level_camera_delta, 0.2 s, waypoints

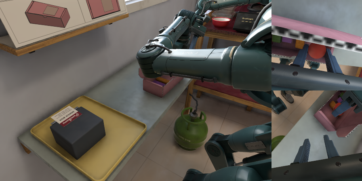R 259 355 881, -32 85 -42, -85 -46 -26, 36. L 168 387 765, -13 99 11, 62 -1 78, 42. Base. Camera 475, -1 58 82, 100 2 0

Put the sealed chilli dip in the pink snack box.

R500500499501500500500 L498513499500500500497 B500500500
